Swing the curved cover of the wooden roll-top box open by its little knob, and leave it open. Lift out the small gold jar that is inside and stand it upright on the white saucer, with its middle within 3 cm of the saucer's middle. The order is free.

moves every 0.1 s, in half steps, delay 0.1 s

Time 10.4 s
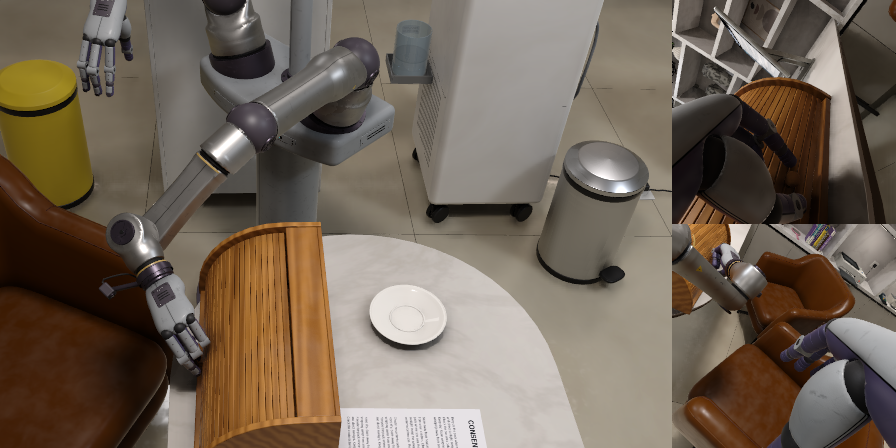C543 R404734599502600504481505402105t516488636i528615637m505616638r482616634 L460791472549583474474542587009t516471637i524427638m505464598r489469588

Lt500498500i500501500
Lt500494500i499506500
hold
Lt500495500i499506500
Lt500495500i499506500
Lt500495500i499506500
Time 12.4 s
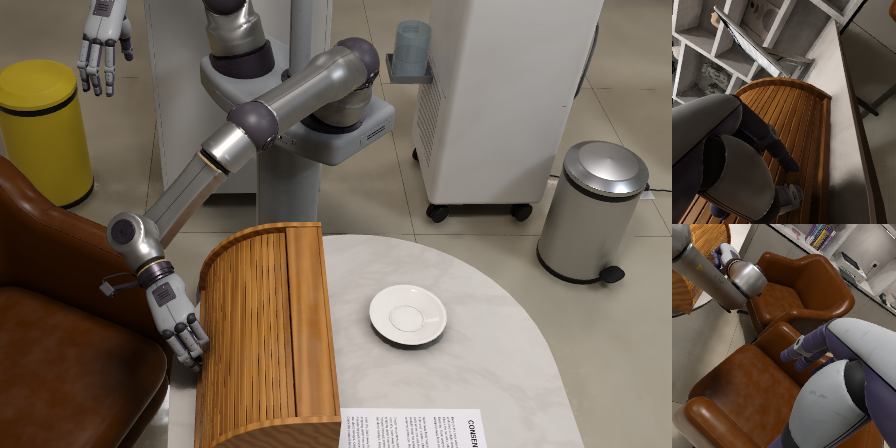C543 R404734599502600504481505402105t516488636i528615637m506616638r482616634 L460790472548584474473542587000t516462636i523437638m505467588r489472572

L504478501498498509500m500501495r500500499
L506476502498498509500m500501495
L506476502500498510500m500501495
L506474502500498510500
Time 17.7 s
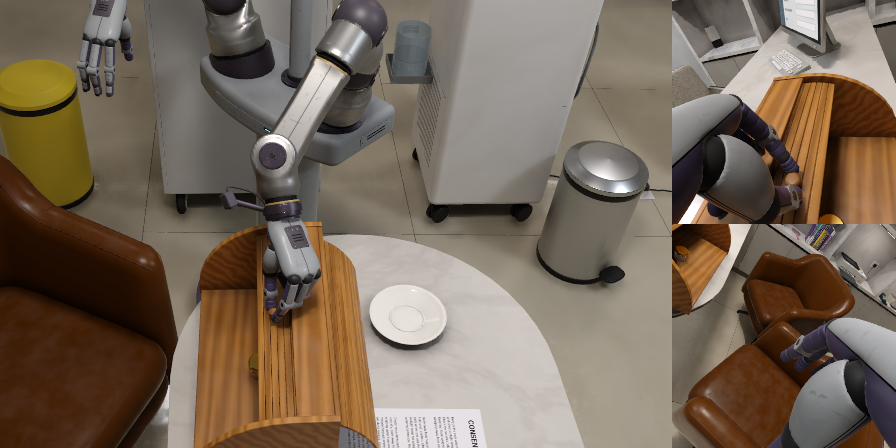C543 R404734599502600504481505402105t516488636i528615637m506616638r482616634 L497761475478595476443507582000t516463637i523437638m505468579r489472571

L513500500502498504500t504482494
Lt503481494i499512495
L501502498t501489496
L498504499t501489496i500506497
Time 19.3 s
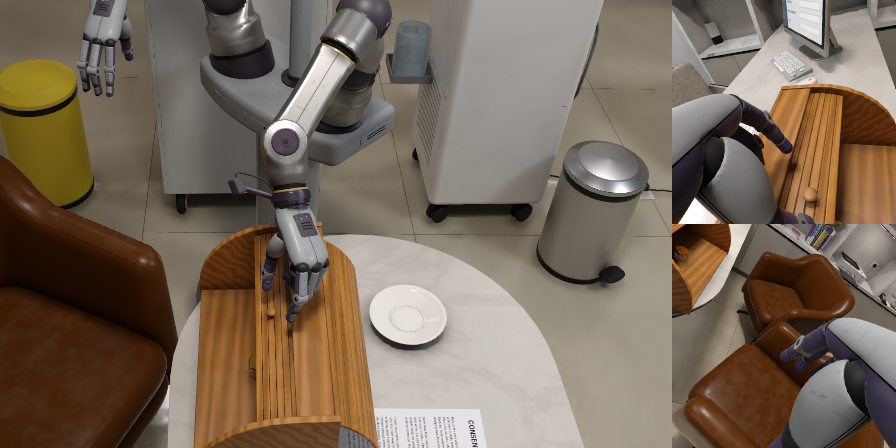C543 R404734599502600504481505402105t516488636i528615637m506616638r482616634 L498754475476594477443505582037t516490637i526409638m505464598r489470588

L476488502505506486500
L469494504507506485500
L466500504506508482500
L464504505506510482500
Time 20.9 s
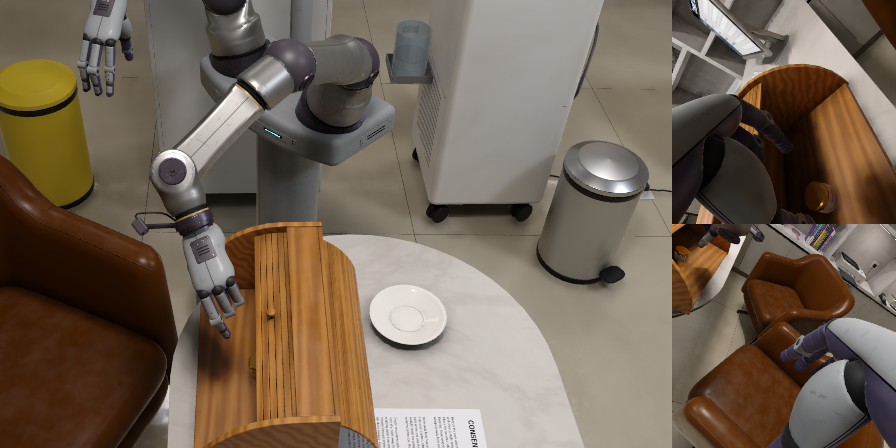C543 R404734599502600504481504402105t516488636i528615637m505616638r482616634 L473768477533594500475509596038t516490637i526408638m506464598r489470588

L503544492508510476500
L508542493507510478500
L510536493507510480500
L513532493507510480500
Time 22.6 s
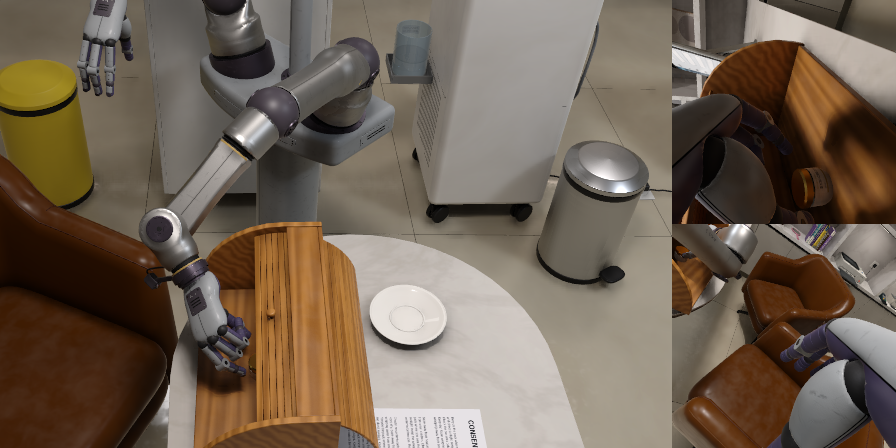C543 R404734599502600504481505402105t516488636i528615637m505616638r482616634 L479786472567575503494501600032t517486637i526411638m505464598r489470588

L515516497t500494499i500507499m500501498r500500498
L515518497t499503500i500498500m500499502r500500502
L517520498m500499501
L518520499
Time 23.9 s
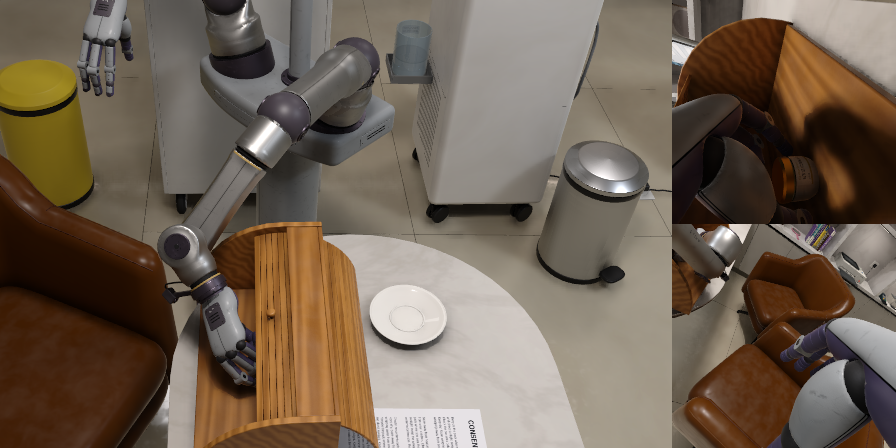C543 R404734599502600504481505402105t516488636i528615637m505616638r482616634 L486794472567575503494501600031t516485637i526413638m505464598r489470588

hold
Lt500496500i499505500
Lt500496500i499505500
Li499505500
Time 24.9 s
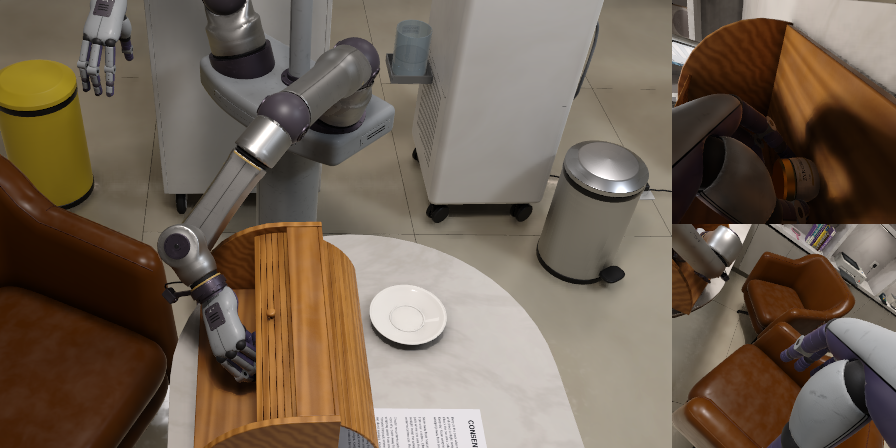C543 R404734599502600504481505402105t516488636i528615637m505616638r482616634 L486794472566575503494501600016t516477637i525424638m506464598r489470587

Lm500502495r500501495
Lt501487498i499514497m500502495r500501495
Lm500502495r500501495
Lm500502495r500501495
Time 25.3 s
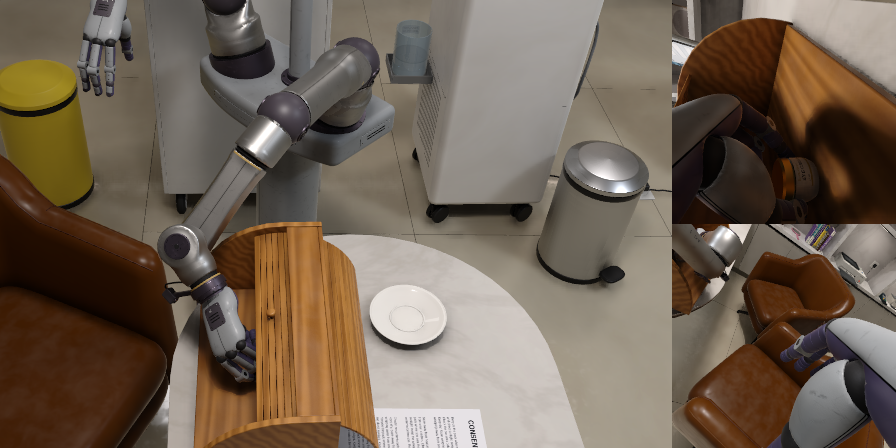C543 R404734599502600504481505402105t516488636i528615637m505616638r482616634 L486794472567575503494501600014t516476637i525424638m506467591r489471581

Lm500501495r500501495
L500498500t502487497m500501495r500501495
L497494500m500501495r500500495
L492488501m500501495r500500495
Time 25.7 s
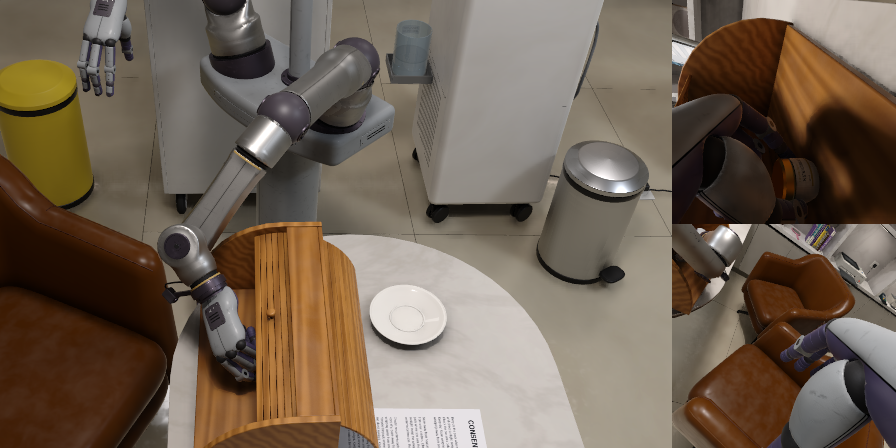C543 R404734599502600504481505402105t516488636i528615637m505616638r482616634 L486794472567575503494501600013t515476637i525424638m506468585r489472574

L489482501
L486478502m500499497
L483476502
L479478504
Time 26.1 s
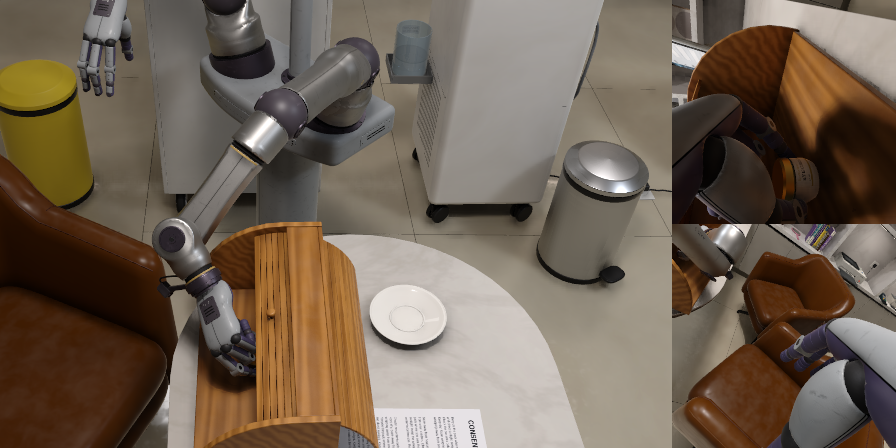C543 R404734599502600504481505402105t516488636i528615637m505616638r482616634 L484790472567575503494501600012t516476636i525424638m506468580r489472570

L481480505
L481480505
L479478504
L479482504
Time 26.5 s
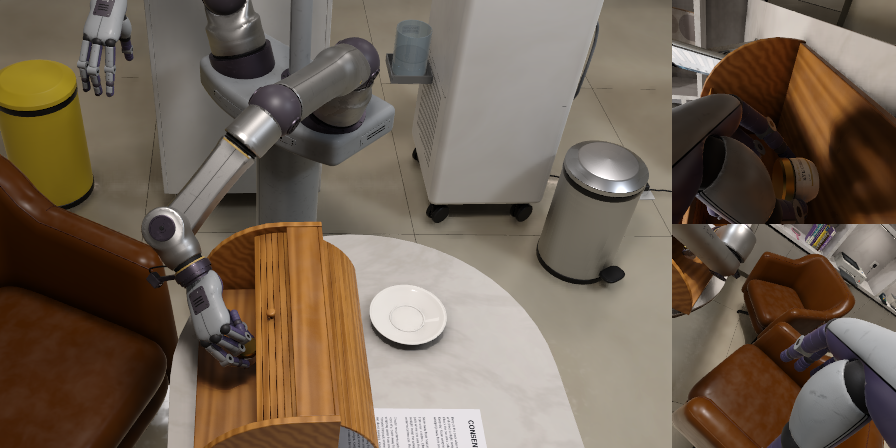C543 R404734599502600504481505402105t516488636i528615637m506616638r482616634 L479785473566575503494501600013t516476636i525424638m505468579r489472570

L485486503
L489490504
L493494502
hold
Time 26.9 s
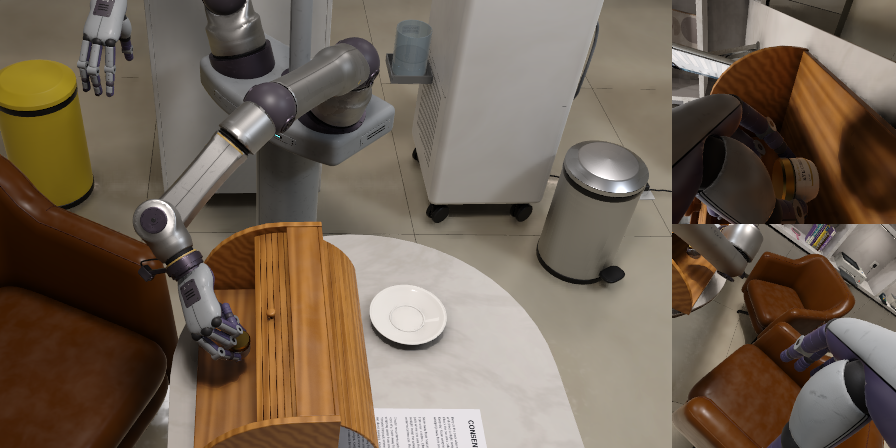C543 R404734599502600504481505402105t516488636i528615637m505616638r482616634 L476782474566575503494501600013t516475636i525424638m506468579r489472570

hold
L494492501
L488484503t503487498m500500499
L484478505
L483474502
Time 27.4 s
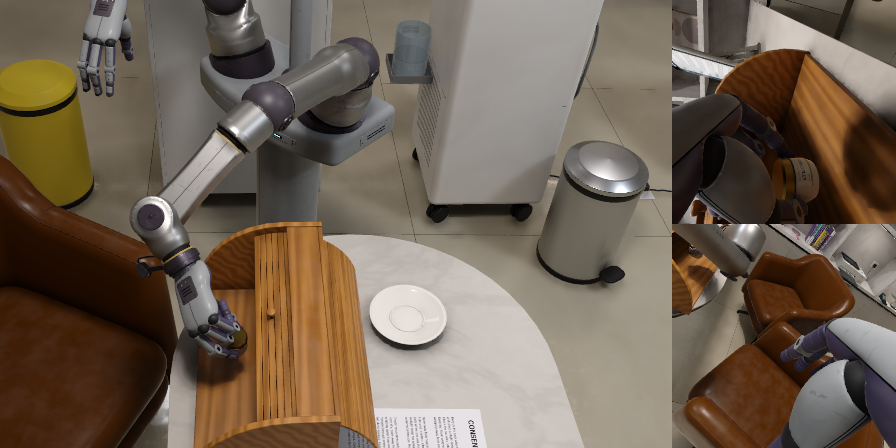C543 R404734599502600504481505402105t516488636i528615637m506616638r482616634 L475781474566575503494501600013t516475636i525424638m506468579r489472570

L482470504
L482470507
L483464509
L483458509
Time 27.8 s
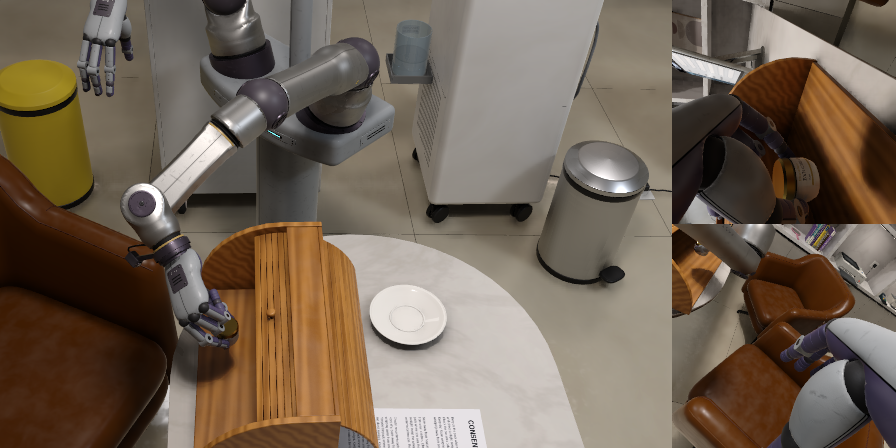C543 R404734599502600504481505402105t516488636i528615637m506616638r482616634 L471775475566575503494501600013t516476637i525424638m505468578r489472570

L486454509
L491452511
L496448512
L503446512501502498500
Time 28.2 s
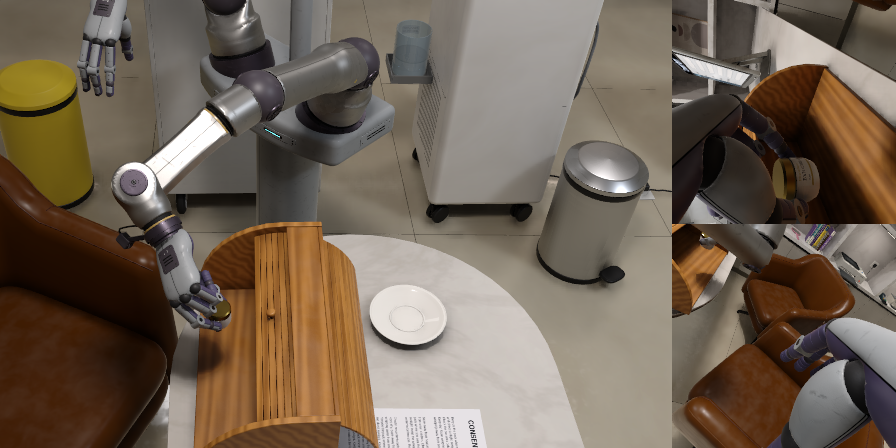C543 R404734599502600504481505402105t516488636i528615637m506616638r482616634 L468765477566575503494501600013t516476637i525424638m506468578r489472570

L513446515
L519444517500504500500
L530448520500506500500
L540452520502506501500
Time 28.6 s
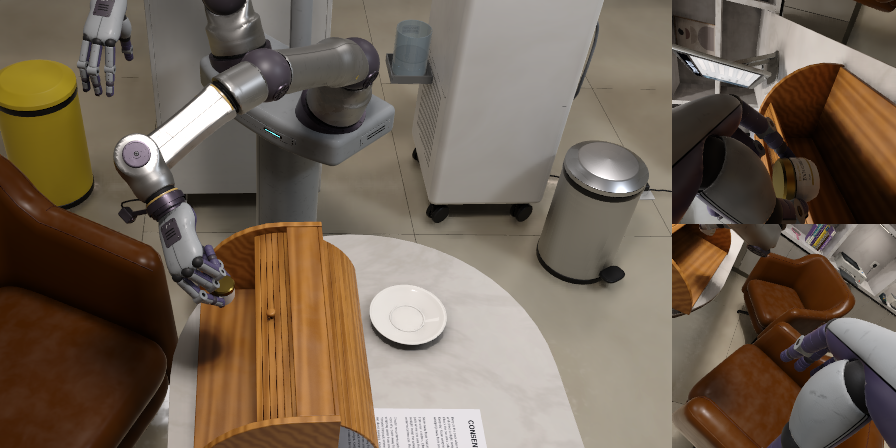C543 R404734599502600504481505402105t516488636i528615637m506616638r482616634 L470753480567574501496501600013t516476637i525424638m506468578r489472570

L547458521502504501500
L551464522500504500500
L557472521500506500500
L560478521
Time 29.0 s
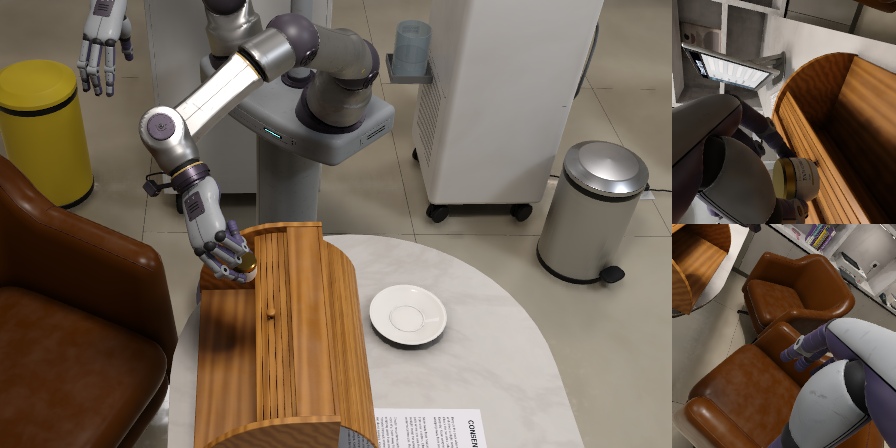C543 R404734599502600504481505402105t516488636i528615637m506616638r482616634 L480744485567574499501501600013t516476637i525424638m506468578r489472570

L565480520502504501500
L567482521502506501500
L569484522500506500500
L567490521500506500500
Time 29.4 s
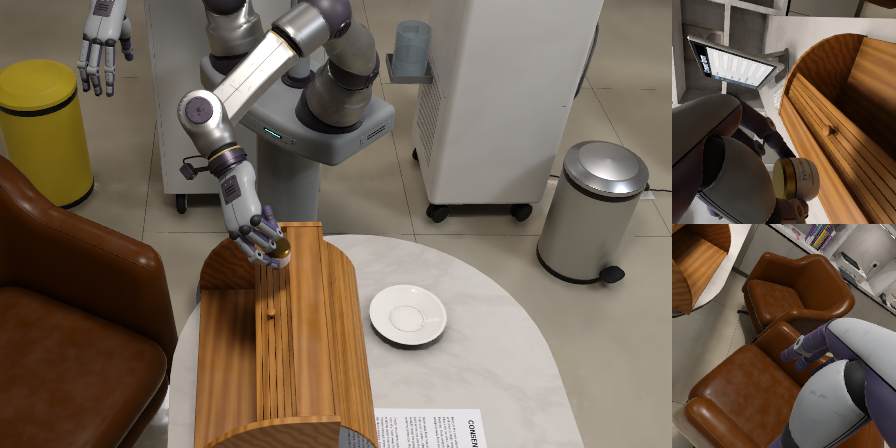C543 R404734599502600504481505402105t516488636i528615637m505616638r482616634 L494739489567575496505501600013t516476637i525424638m506468578r489472570

L571494522500506500500
L574496521500506500500
L573502520502506501500
L571506522502504501500
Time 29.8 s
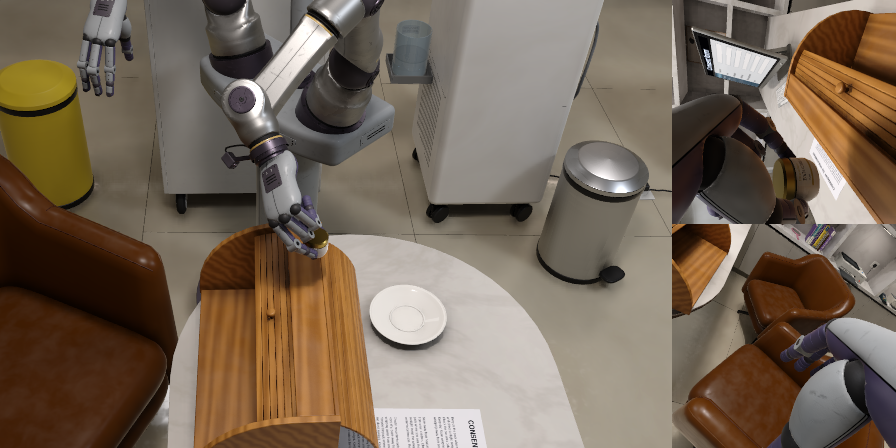C543 R404734599502600504481505402105t516488636i528615637m505616638r482616634 L509738494566574492510502599013t516476637i525424638m506468578r489472570

L571510522500504500500
L573514520500506500500
L568516519500506500500
L567520521500506500500
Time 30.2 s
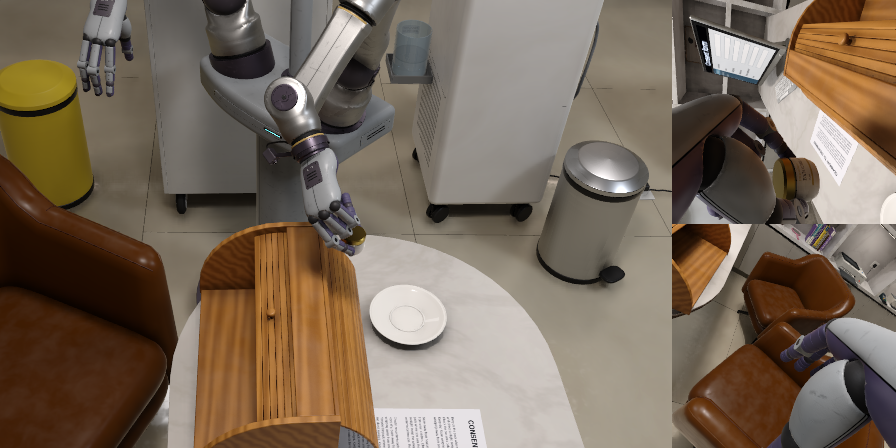C543 R404734599502600504481505402105t516488636i528615637m505616638r482616634 L525740498566575490514501599013t516476637i525424638m505468578r489472570

L563526520502506501500
L560530521502506501500
L555536520500506500500
L552538517500504500500
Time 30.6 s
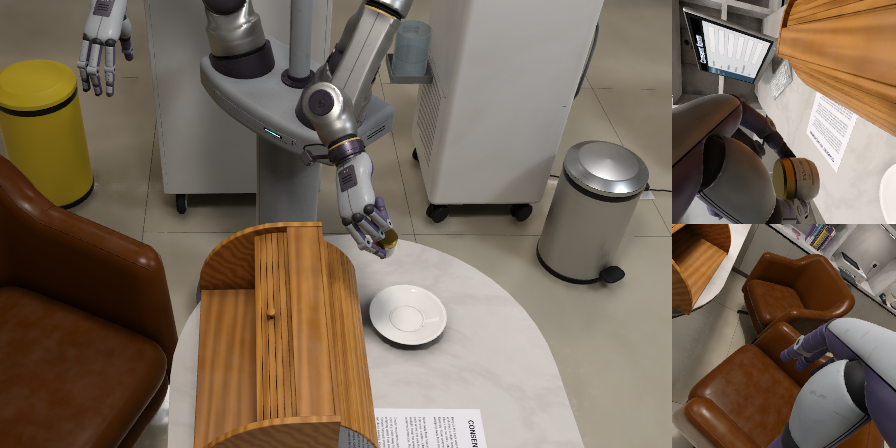C543 R404734599502600504481505402105t516488636i528615637m506616638r482616634 L539745503565575487519501598013t516476637i525424638m506468578r489472570

L546544515500504500500
L541546516500504500500
L535552514500504500500
L529554512
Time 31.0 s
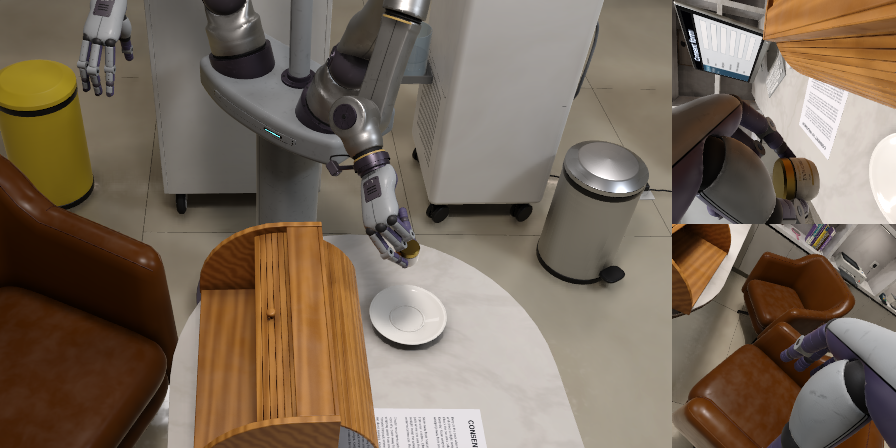C543 R404734599502600504481504402105t516488636i528615637m505616638r482616634 L549755506565575484522501597013t516476637i525424638m505468578r489472570

L520556507
L515554504
L510554503
L508550503
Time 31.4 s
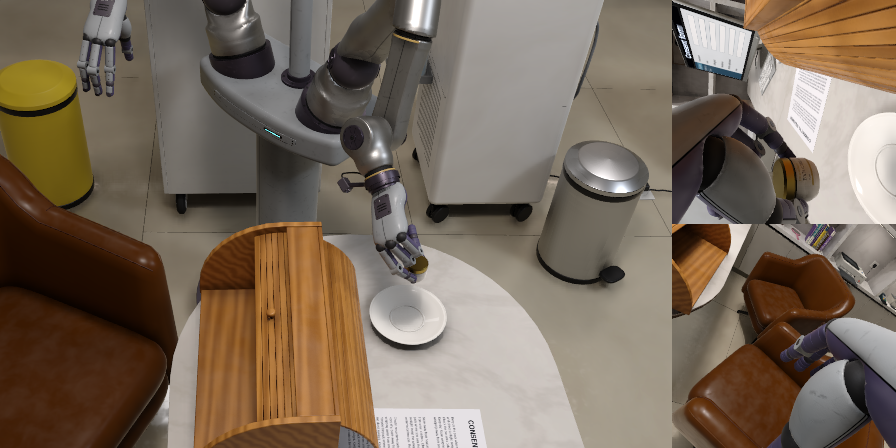C543 R404734599502600504481504402105t516488636i528615637m506616638r482616634 L554767508565575484523501597013t516476637i525424638m506468578r489472570

L503546502
L500544503
L499544502
L498540499
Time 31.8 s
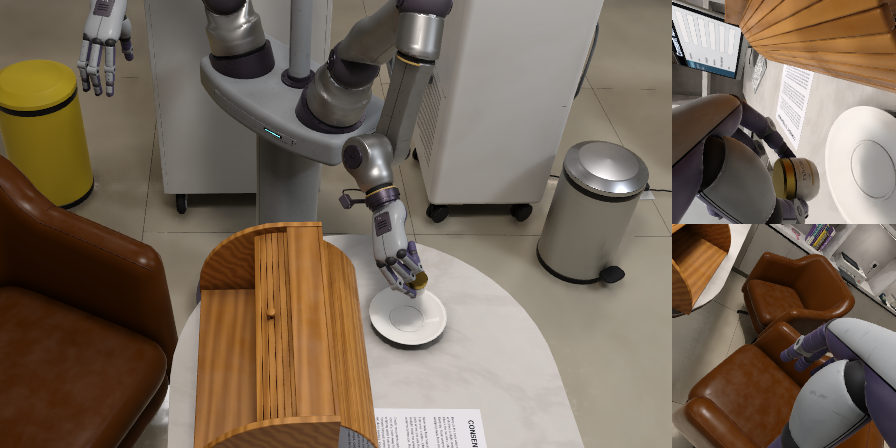C543 R404734599502600504481504402105t516488636i528615637m506616638r482616634 L554777509565575484523501597013t516476637i525424638m506468578r489472570

L496536499
L496532499
L498530499
L498524499
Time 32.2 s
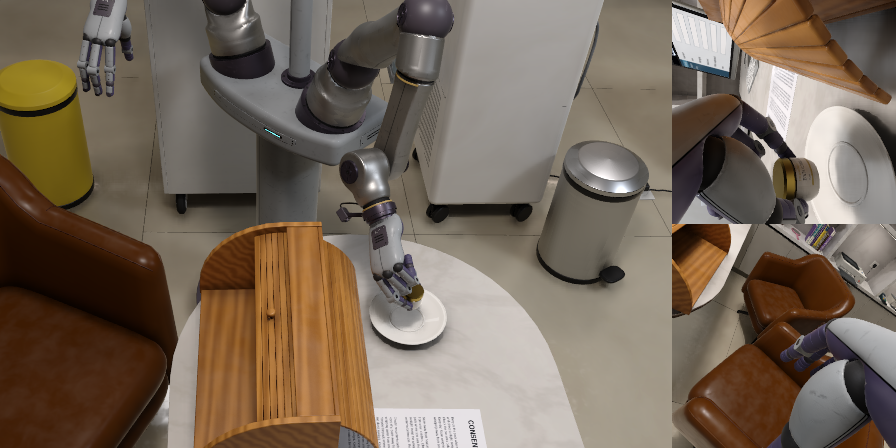C543 R404734599502600504481504402105t516488636i528615637m506616638r482616634 L554786509565575484523501597013t516476637i525424638m505468578r489472570

hold
L500504500
hold
hold
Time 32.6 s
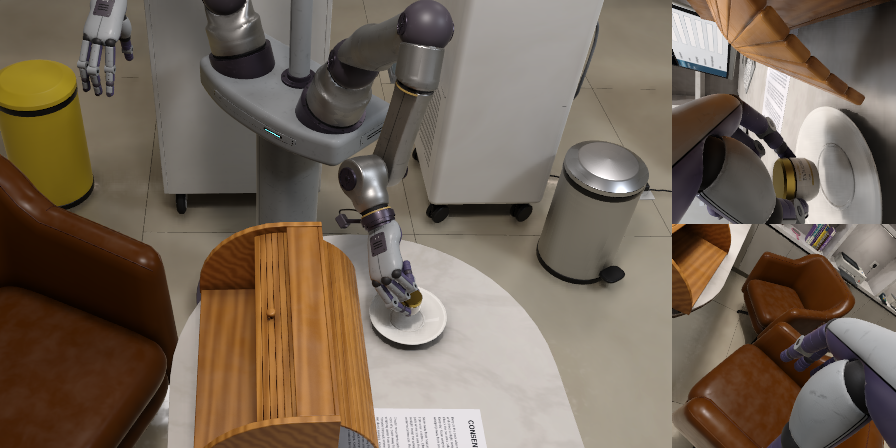C543 R404734599502600504481505402105t516488636i528615637m506616638r482616634 L554789508565575484523501597013t516476637i525424638m506468578r489472570

L500504500
L500510500
L498516499
L498518499
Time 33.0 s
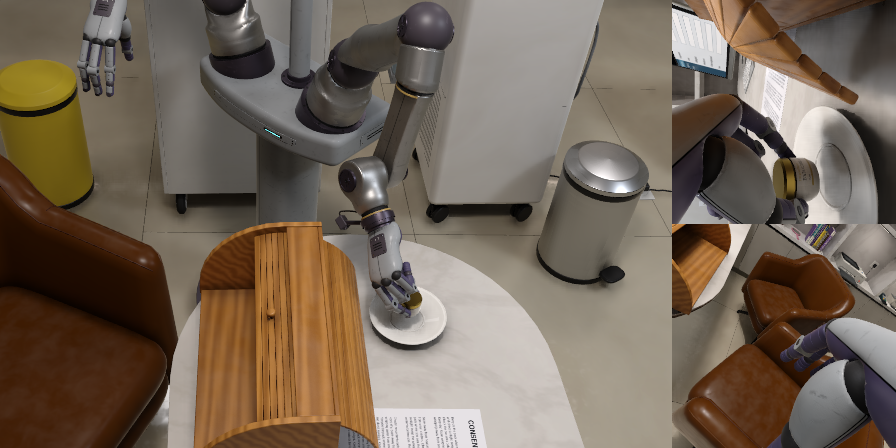C543 R404734599502600504481505402105t516488636i528615637m506616638r482616634 L554790508565575484523501597013t516476637i525424638m505468578r489472570

L500518500
L502518501
L500514500
L501510498
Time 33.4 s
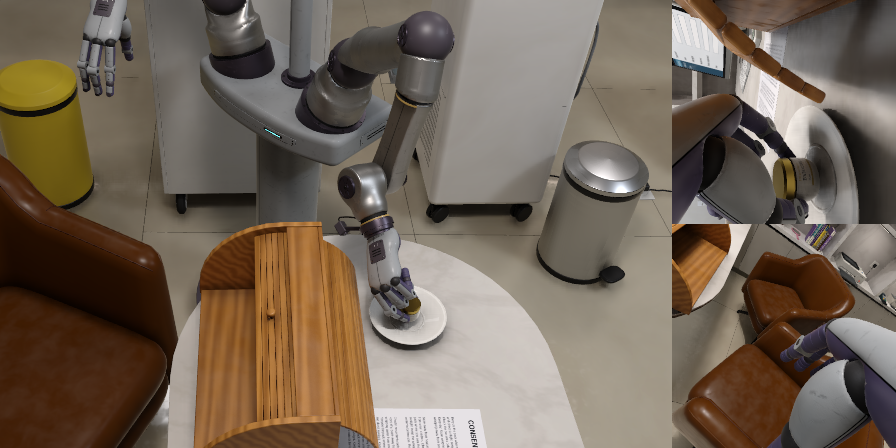C543 R404734599502600504481505402105t516488636i528615637m506616638r482616634 L554794508565575484523501597013t516476637i525424638m505468578r489472570

L501506498
L500504500
hold
hold
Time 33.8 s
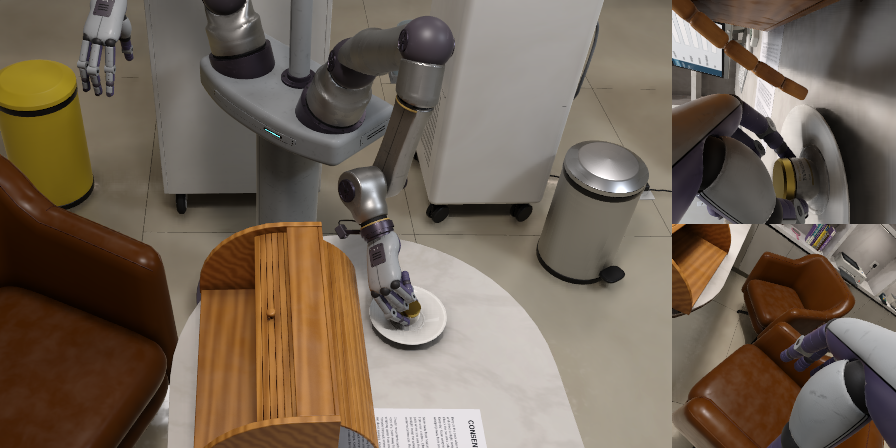C543 R404734599502600504481505402105t516488636i528615637m506616638r482616634 L554796508565575484523501597013t516476637i525424638m505468578r489472570

L500502500t501490498i499510497
Lt501497499i500504499
Lt500501500i500499500
Lt500501500i500499500
Lt500501500i500498500
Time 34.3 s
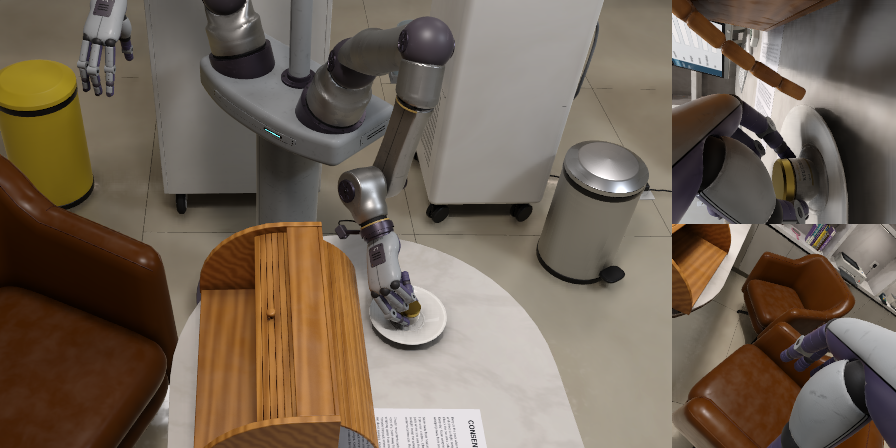C543 R404734599502600504481505402105t516488636i528615637m506616638r482616634 L554796508565575484523501597015t516477637i525423638m506468578r489472570

L500500500t500502500i500498500
Lt501505500i501493500m500500503r500500503
Lt500510500i501489500m500498510r500499510
Li501490500m500498510r500499512
Lm500497510r500498511
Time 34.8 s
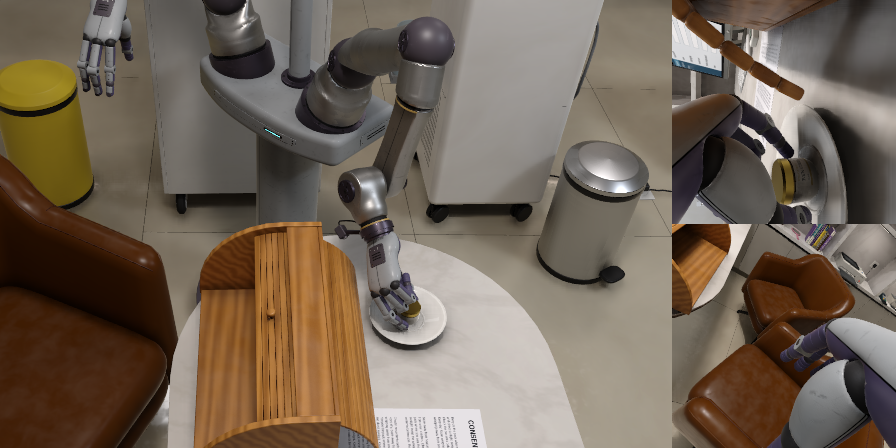C543 R404734599502600504481505402105t516488636i528615637m505616638r482616634 L554796508565575484523501597028t516485637i526414638m506467585r489472577

Lm500497509r500498508
Lm500498508r500498505
Lt501500500m500499506r500499503
hold
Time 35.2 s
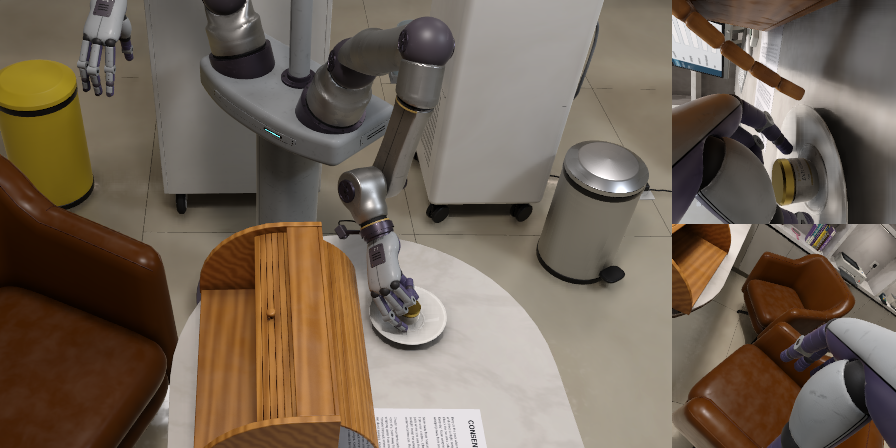C543 R404734599502600504481505402105t516488636i528615637m506616638r482616634 L554796508565575484523501597034t516488637i526410638m506464597r489469587

Lm500500502r500500501
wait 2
L500490500
L500480500
L500472503
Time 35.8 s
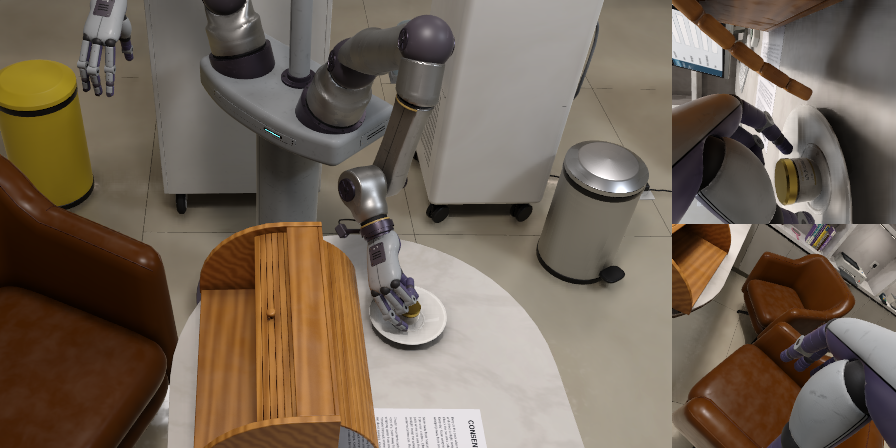C543 R404734599502600504481505402105t516488636i528615637m506616638r482616634 L554794508565575484523501597034t517488637i526410638m505464598r489469588

L502468504
L504460505
L502458507
L503454510
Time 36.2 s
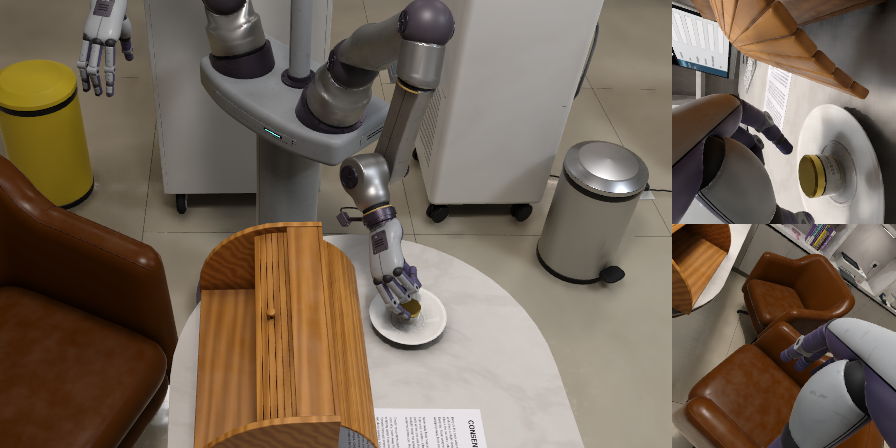C543 R404734599502600504481505402105t516488636i528615637m505616638r482616634 L554787509565575484523501597034t517488637i526410638m506464598r489469588

L506454509
L506450512
L505450514
L505450516
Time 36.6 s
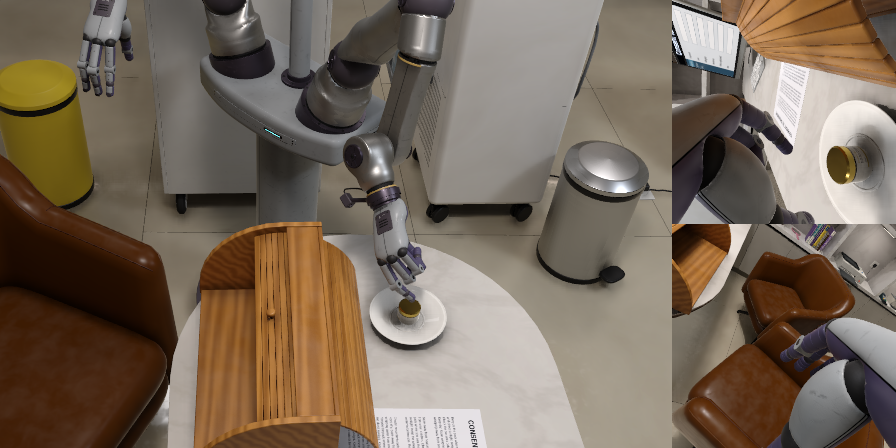C543 R404734599502600504481505402105t516488636i528615637m505616638r482616634 L555776512565575484523501597034t517488637i526410638m506464598r489469588

L505452516
L505454516
L507458518
L508462516
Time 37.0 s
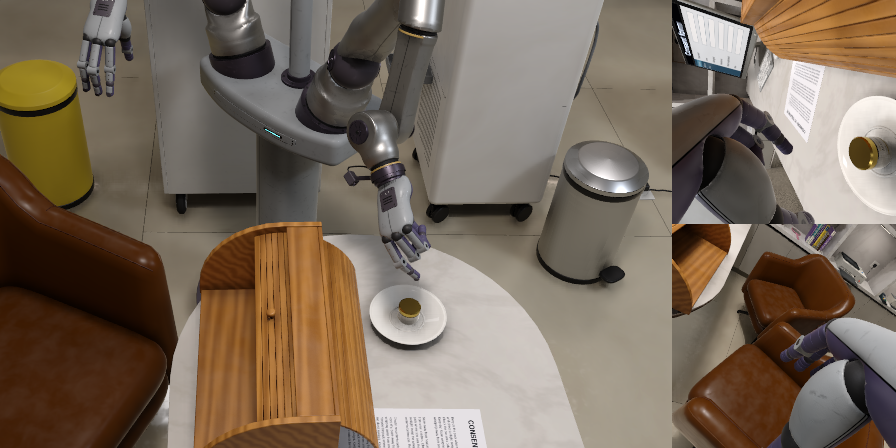C543 R404734599502600504481505402105t516488636i528615637m505616638r482616634 L556766515565575484523501597034t517488637i526410638m506464598r489469588

L508466516
L506474512
L504482508
L502490504
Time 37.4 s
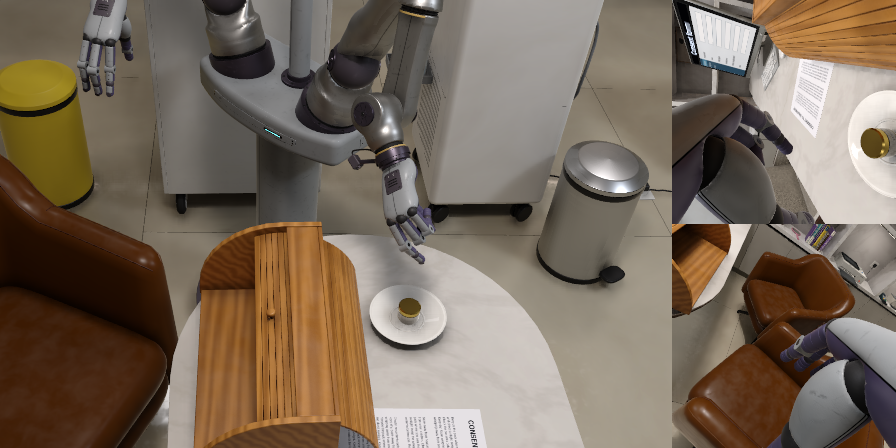C543 R404734599502600504481505402105t516488636i528615637m506616638r482616634 L558759518565575484523501597034t517488637i526410638m506464598r489469588

hold
hold
hold
hold
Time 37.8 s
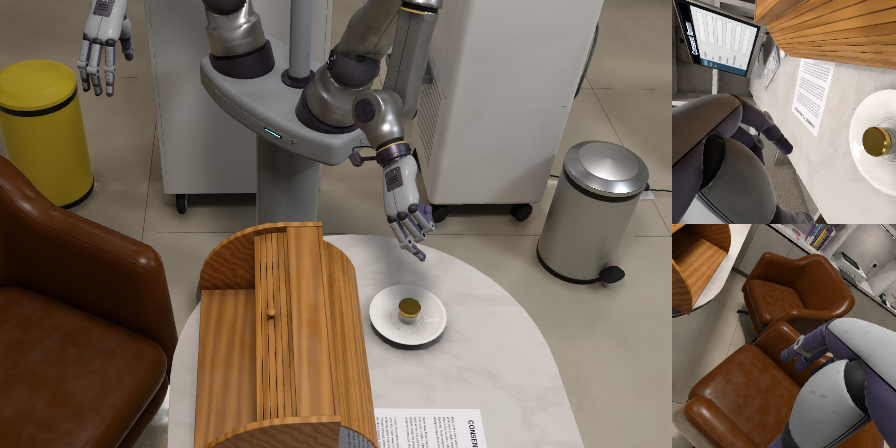C543 R404734599502600504481505402105t516488636i528615637m505616638r482616634 L558758519565575484523501597034t517488637i526410638m506464598r489469588

hold
hold
hold
hold
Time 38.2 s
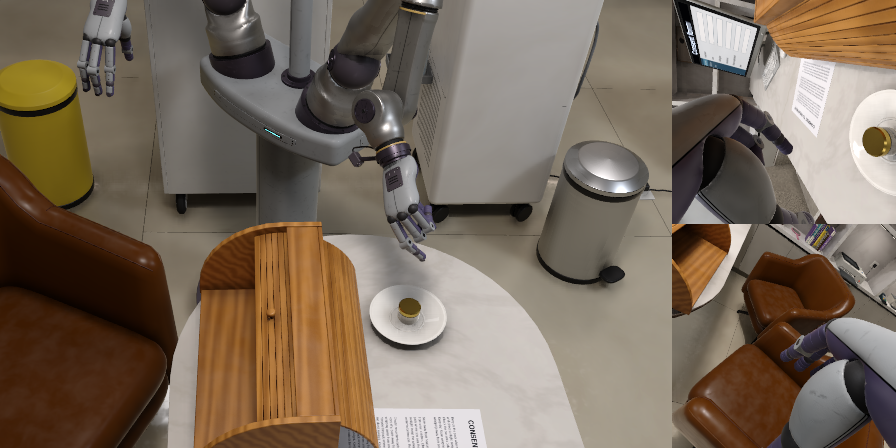C543 R404734599502600504481505402105t516488636i528615637m506616638r482616634 L558758519565575484523501597034t517488637i526410638m506464598r489469588

done
